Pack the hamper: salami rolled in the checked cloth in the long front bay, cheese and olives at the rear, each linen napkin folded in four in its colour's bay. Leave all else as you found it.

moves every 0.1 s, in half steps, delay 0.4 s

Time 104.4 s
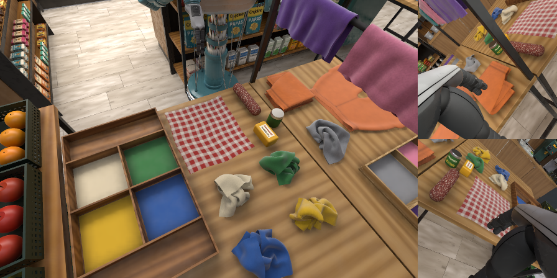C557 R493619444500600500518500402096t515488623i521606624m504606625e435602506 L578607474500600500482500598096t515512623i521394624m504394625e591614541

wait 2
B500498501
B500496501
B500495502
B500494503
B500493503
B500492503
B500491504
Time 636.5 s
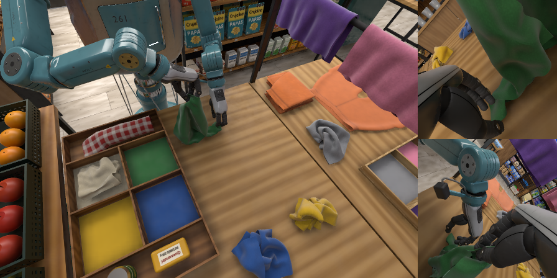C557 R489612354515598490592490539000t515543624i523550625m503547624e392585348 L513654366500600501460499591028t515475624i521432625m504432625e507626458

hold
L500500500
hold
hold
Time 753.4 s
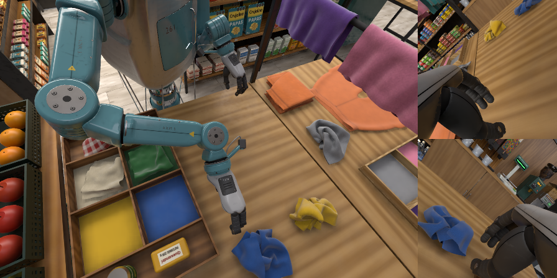C557 R522635271512593465529463412033t515524624i521571625m505573625e439577308 L529635391506600494429509570035t515479624i521428625m504428625e496632468

R508520494487496496500
R505510497492498497500
hold
hold
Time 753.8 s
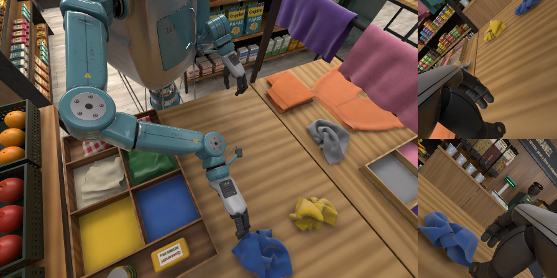C557 R525642268520585450530447421038t515521624i521573626m505573625e443582311 L529635391506600494429509570035t515479624i521428625m504428625e496632468

hold
R501504497
R502510495499500498500
R504514491
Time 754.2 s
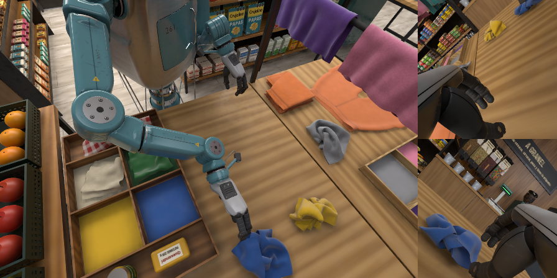C557 R526644267521582446530442424038t515521624i521573626m505573625e444584311 L529635391506600494429509570035t515479624i521428625m504428625e496632468

R504516487497500499500
R506516486496500497500
R506516486496500497500
R506514486497500499500
R506512486497500499500
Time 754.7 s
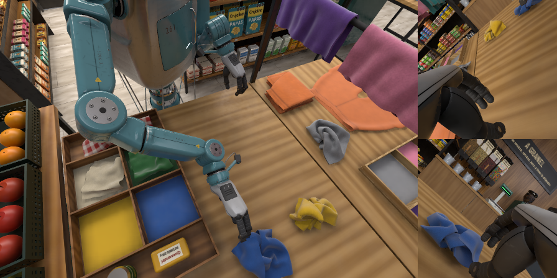C557 R527646265522581446530442425038t515521624i521573626m505573625e446586312 L529635391506600494429509570035t515479624i521428625m504428625e496632468

R507508483497500499500
R509506482
R509504482
R509504482
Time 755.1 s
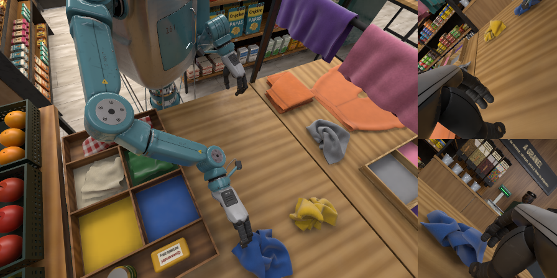C557 R528649262523580444529439426038t515521624i521573626m505573625e449588314 L529635391506600494429509570035t515479624i521428625m504428625e496632468

R508502480
R510502481
R509500482
R505500488
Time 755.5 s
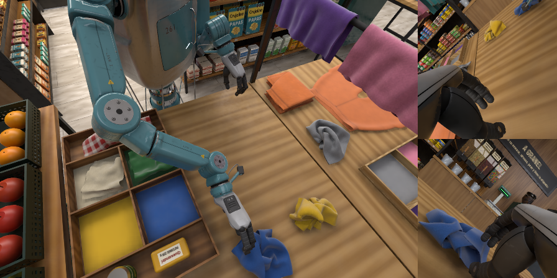C557 R530651258523579443529439426038t515521624i521573626m505573625e451589316 L529635391506600494429509570035t515479624i521428625m504428625e496632468

R503500494
R501500497
hold
hold
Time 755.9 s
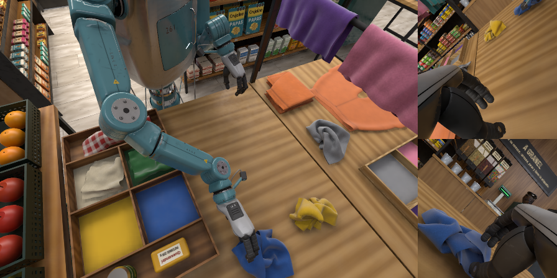C557 R532651254523579443529439426038t515521624i521573626m505573625e454590317 L529635391506600494429509570035t515479624i521428625m504428625e496632468

hold
Rt500504500i500495500m500495500
hold
R501498502t500504500i500494500m500495500
R499498503t500503501i500494500m500495500
Rt500503501i500494500m500495500
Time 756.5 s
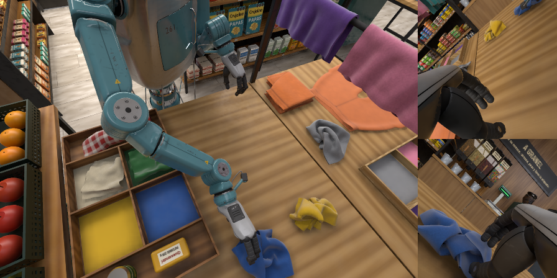C557 R532651254523579443529439427037t515521624i521573626m505573625e454590317 L529635391506600494429509570035t515479624i521428625m504428625e496632468

R500498500t500504500i500494500m500495500
Rt500506500i500494500m499495500
R500498500t500506500i500494500m499495500
R498498501t500505500i500494500m500495500
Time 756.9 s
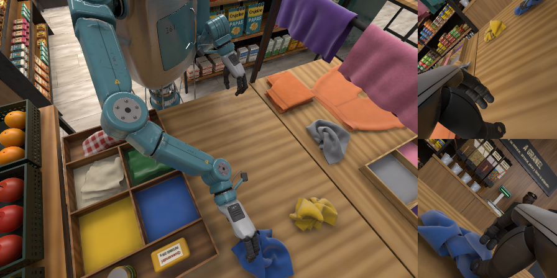C557 R532651254523579443529439427025t515525625i521565626m505566625e454590317 L529635391506600494429509570035t515479624i521428625m504428625e496632468

R499498503498498501500t500506500i500494500m500494500
Rt499506500i500493500m500494500
R501500502500500500500t499506500i500493499m500494500
Rt500506499i500493498m500494499
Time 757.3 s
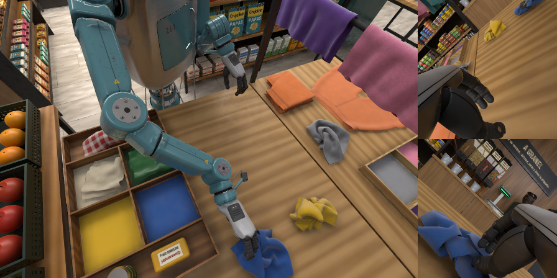C557 R532651254523579443529439427012t516532625i521558626m504560626e454590317 L529635391506600494429509570035t515479624i521428625m504428625e496632468

Rt500506500m500494500
Rt500508500m500495500
Rt501512496i499492497m501497498
Rt503523491i498485494m501493496
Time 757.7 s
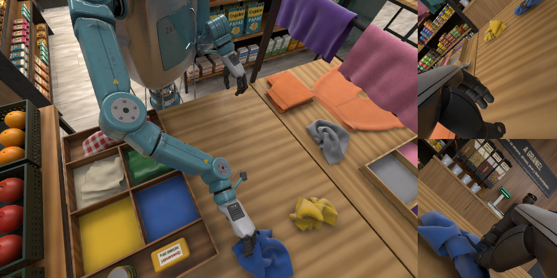C557 R532650254523579443530438427000t515537625i521551626m504553626e453590316 L529635391506600494429509570035t515479624i521428625m504428625e496632468

Rt504533486i497479490m501488494
hold
hold
hold
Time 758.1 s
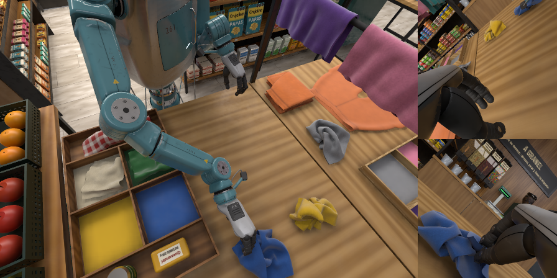C557 R532650255523579443530438427000t514539626i521550625m504549626e453590316 L529635391506600494429509570035t515479624i521428625m504428625e496632468

hold
R500500500
hold
hold
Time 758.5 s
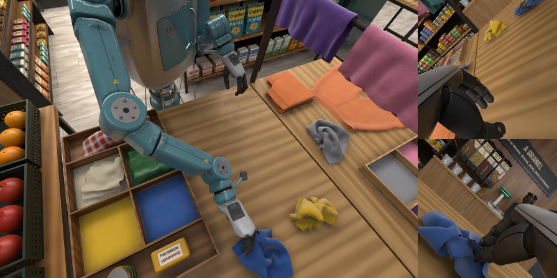C557 R532650255523579443529438427000t515540626i522548625m506548626e453590316 L529635391506600494429509570035t515479624i521428625m504428625e496632468

R500494500
R499490503503500501500e498486492
R497484504504500503500
R498482505505500502500
R497478504505500502500
R497478504506500503500
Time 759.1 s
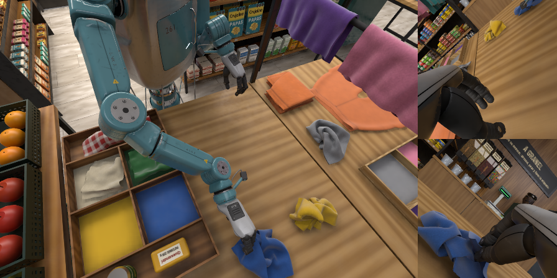C557 R532650255523579443530439427000t515540626i522548625m506548626e453588316 L529635391506600494429509570035t515479624i521428625m504428625e496632468

R497478504506500503500
R500480504505500502500
R500484504505500502500
R499488503
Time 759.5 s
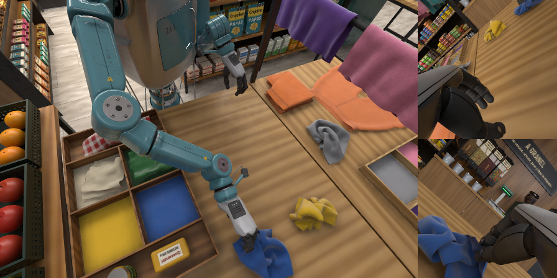C557 R531646256522581446531442425000t515540626i522548625m506548626e450585313 L529635391506600494429509570035t515479624i521428625m504428625e496632468

R498492501
hold
hold
hold
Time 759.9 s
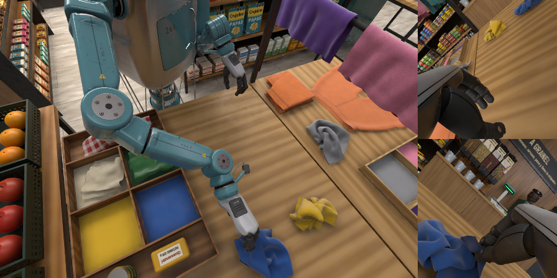C557 R531642257521584449532445423000t515540626i522548625m506548626e449582312 L529635391506600494429509570035t515479624i521428625m504428625e496632468

R501490502503500501500
R502478504
R503464505505502502500
R504456507508502503500
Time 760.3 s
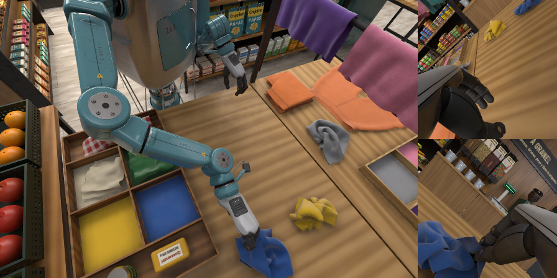C557 R531641257521584449532445422000t515540626i522548625m506548626e448582312 L529635391506600494429509570035t515479624i521428625m504428625e496632468

R502452508508500503500e492466489
R500452509507500505500
R501452511507500505500
R501454511508500503500
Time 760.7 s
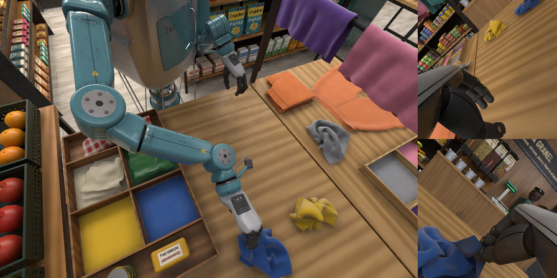C557 R532634258519586453532449420000t515540626i522548625m506548626e447578310 L529635391506600494429509570035t515479624i521428625m504428625e496632468

R502454512508500503500
R502454512508500503500
R502454512506500503500
R500454513506500503500
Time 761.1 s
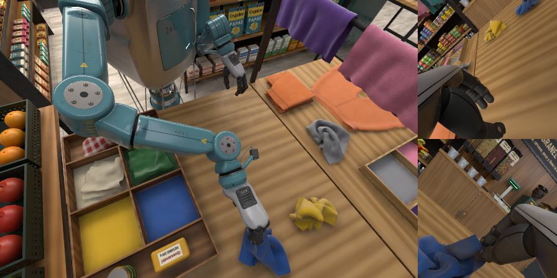C557 R532624261517589457533454418000t515540626i522549625m506548626e445572308 L529635391506600494429509570035t515479624i521428625m504428625e496632468

R501454515505498502500
R500454518505498502500
R500452518505498502500e494472497
R499454521504498503500
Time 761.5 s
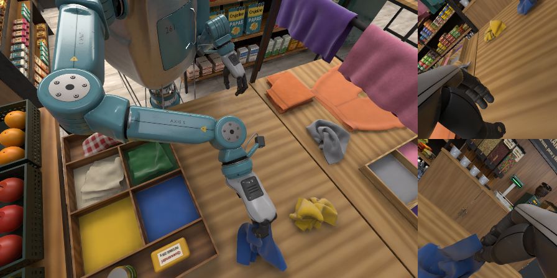C557 R532614264515591462534459415000t515541626i522549625m506548626e443567307 L529635391506600494429509570035t515479624i521428625m504428625e496632468

R499454521504498503500
R500456522505498502500
R499456523505498502500
R499458523506498503500
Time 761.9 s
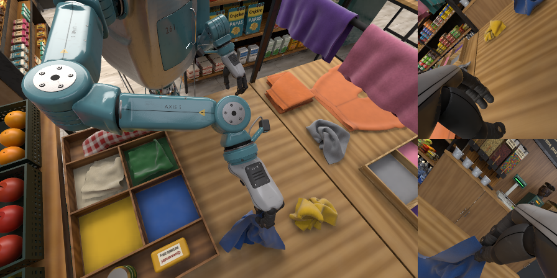C557 R532604268515593465536462415000t515541626i522549625m506548626e442562306 L529635391506600494429509570035t515479624i521428625m504428625e496632468

R500458525
R500462527504498503500
R499464528505498502500
R497466529505498502500
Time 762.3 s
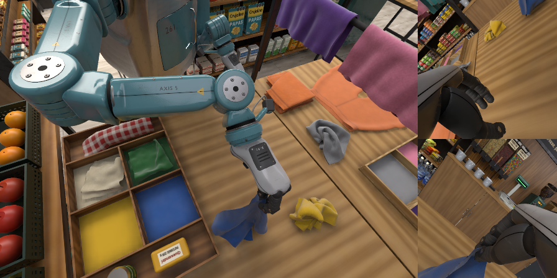C557 R532595273514594469538466414000t515541626i522549625m506548626e442559306 L529635391506600494429509570035t515479624i521428625m504428625e496632468

R498466530504496503500
R500470534504496503500e505478502
R499470537504498503500
R499470541504498503500
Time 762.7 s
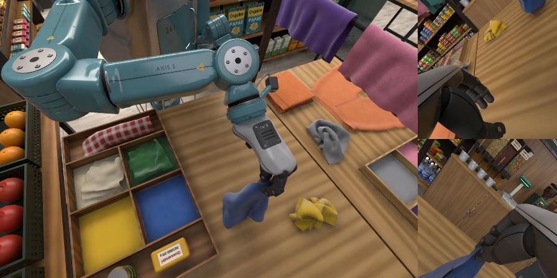C557 R531588278513595472539469413000t515541626i522549625m506548626e442557306 L529635391506600494429509570035t515479624i521428625m504428625e496632468

R497472542505496502500
R498474544
R496478545504498503500
R496482545504498503500
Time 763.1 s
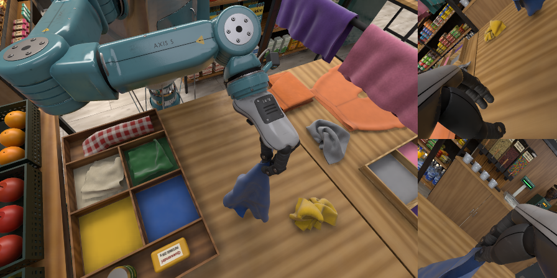C557 R531580287512596475542472414000t515541626i522549625m506548626e443552307 L529635391506600494429509570035t515479624i521428625m504428625e496632468

R495486543504496503500
R496492545504496503500
R496494545504498503500
R497494547504498503500
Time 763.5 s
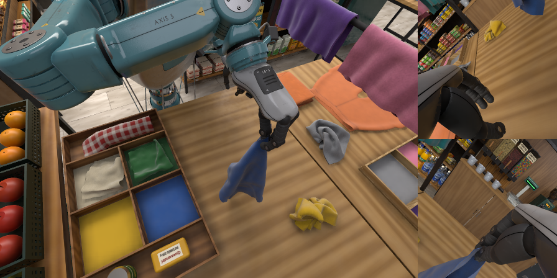C557 R530575297512597478544475414000t515541626i522549625m506548626e444550307 L529635391506600494429509570035t515479624i521428625m504428625e496632468

R495496547504496503500
R495498546e512486505
R495498539503498501500e509488504
R496498527503498501500
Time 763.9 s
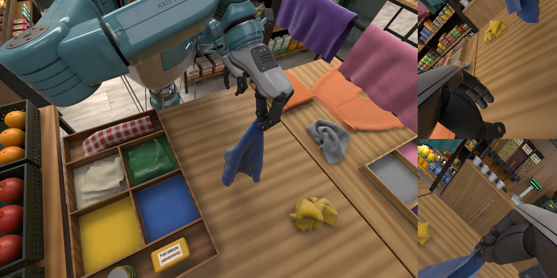C557 R529574305511597480546477414000t515541626i522549625m506548626e446549308 L529635391506600494429509570035t515479624i521428625m504428625e496632468

R498500514
hold
hold
hold
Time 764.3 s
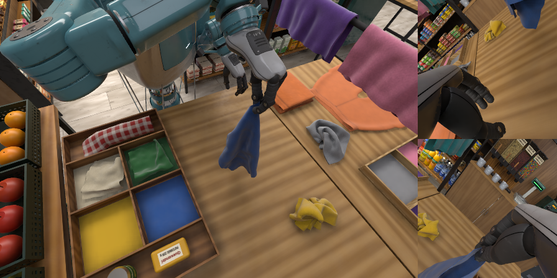C557 R528573315511598482548479415000t515541626i522549625m506548626e449547309 L529634391506600494429509570035t515479624i521428625m504428625e496632468

R500500500
hold
hold
hold
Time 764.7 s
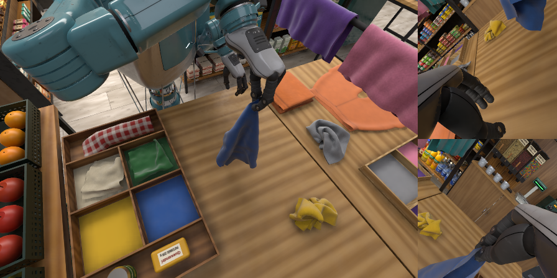C557 R528573315510598482549479415000t515541626i522549625m506548626e449547309 L529635391506600494429509570035t515479624i521428625m504428625e496632468

hold
hold
hold
hold
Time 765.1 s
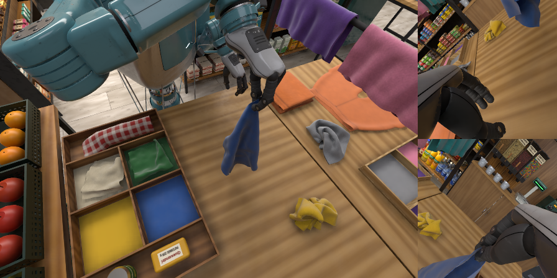C557 R528573315510598482549479415000t515541626i522549625m506548626e449547309 L529635391506600494429509570035t515479624i521428625m504428625e496632468

hold
hold
hold
hold
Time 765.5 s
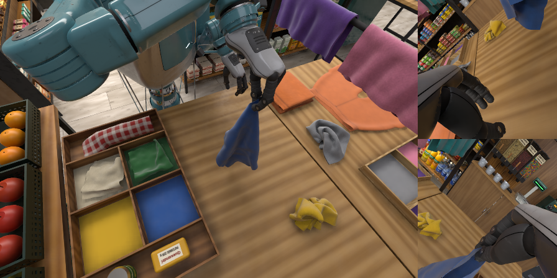C557 R528573315510598482549479415000t515541626i522549625m506548626e449547309 L529635391506600494429509570035t515479624i521428625m504428625e496632468

hold
hold
hold
hold
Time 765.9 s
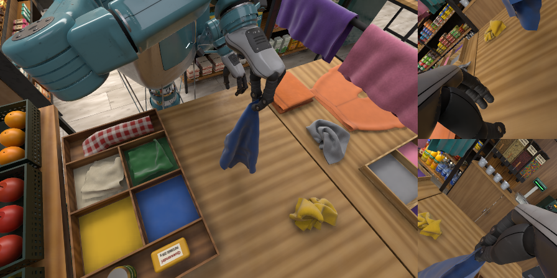C557 R528573315510598482549479415000t515541626i522549625m506548626e449547309 L529635391506600494429509570035t515479624i521428625m504428625e496632468

hold
hold
hold
hold
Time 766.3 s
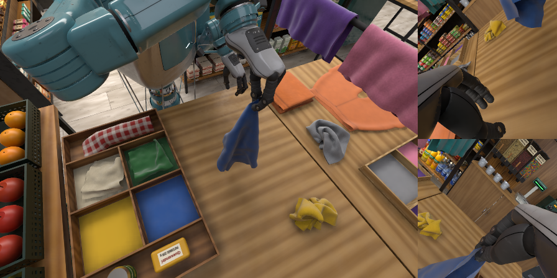C557 R528573315510598482549479415000t515541626i522549625m506548626e449547309 L529635391506600494429509570035t515479624i521428625m504428625e496632468

hold
hold
hold
hold
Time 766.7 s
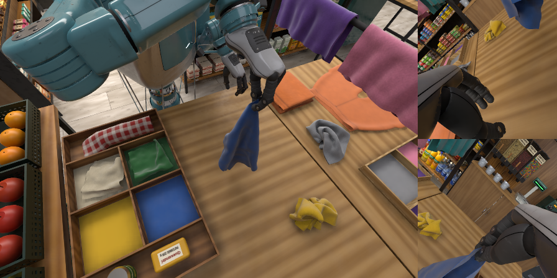C557 R528573315510598482549479415000t515541626i522549625m506548626e449547309 L529635391506600494429509570035t515479624i521428625m504428625e496632468

hold
hold
hold
hold
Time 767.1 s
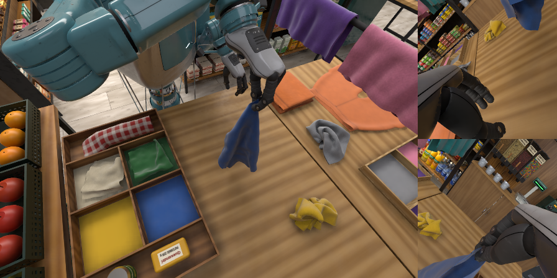C557 R528573315510598482549479415000t515541626i522549625m506548626e449547309 L529635391506600494429509570035t515479624i521428625m504428625e496632468

hold
hold
hold
hold
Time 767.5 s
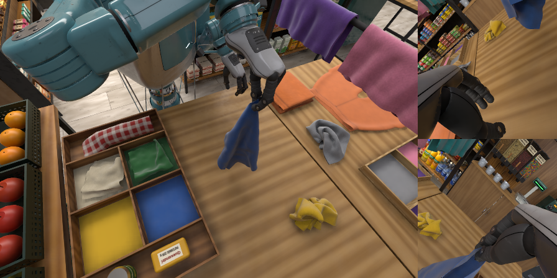C557 R528573315510598482549479415000t515541626i522549625m506548626e449547309 L529635391506600494429509570035t515479624i521428625m504428625e496632468

hold
hold
hold
hold
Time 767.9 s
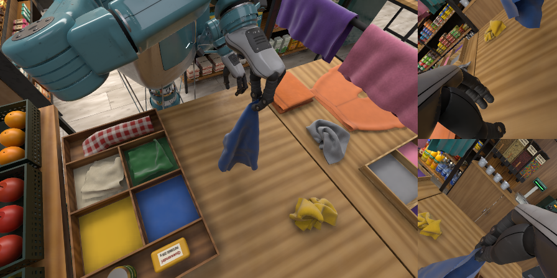C557 R528573315510598482549479415000t515541626i522549625m506548626e449547309 L529635391506600494429509570035t515479624i521428625m504428625e496632468

hold
hold
hold
hold
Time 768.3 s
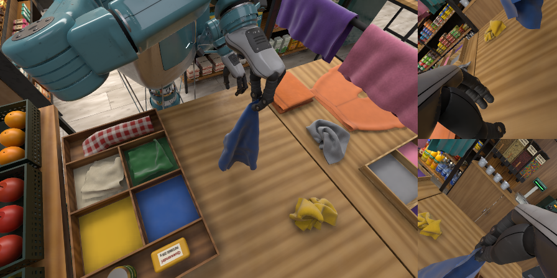C557 R528573315510598482549479415000t515541626i522549625m506548626e449547309 L529635391506600494429509570035t515479624i521428625m504428625e496632468

hold
hold
hold
hold
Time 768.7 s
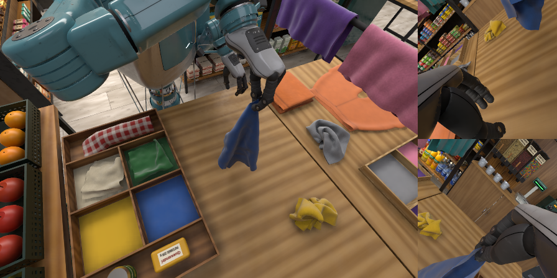C557 R528573315510598482549479415000t515541626i522549625m506548626e449547309 L529635391506600494429509570035t515479624i521428625m504428625e496632468

hold
hold
hold
hold
